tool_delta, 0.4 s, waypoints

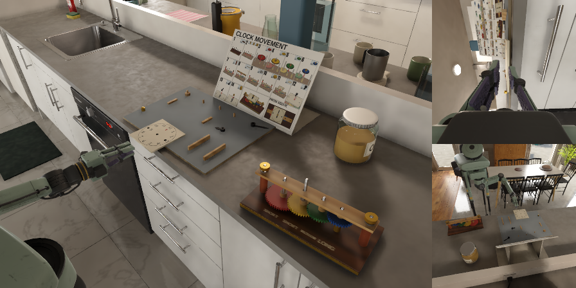R -336 695 904, 77 2 63, -3 100 1, 18. Base. Camera 719, -3 60 80, 100 5 0

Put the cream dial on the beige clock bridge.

R479512525502496497500
